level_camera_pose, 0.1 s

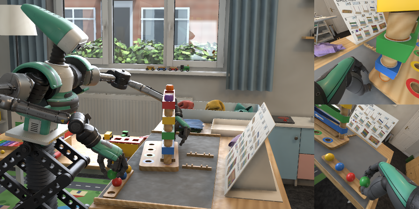R -145 466 1199, 0 98 19, 100 -1 7, 24, tips 15 26 123, 23 66 125, 6 65 124, -10 43 55, -22 42 51. L 106 522 1765, -30 87 -40, -81 0 59, 18, tips 9 -23 124, 15 -69 126, 6 -44 66, -10 -42 58, -21 -41 53. Base. Camera 549, 0 19 98, 100 -1 0
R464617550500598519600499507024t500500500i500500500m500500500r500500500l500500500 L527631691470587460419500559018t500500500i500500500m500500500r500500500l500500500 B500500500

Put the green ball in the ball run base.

R466614559501599514598497517009t501505499i500497499m500498499r500499501 L528628694471587459419500559029t503509500i500490500m500500505r500501504l500501503
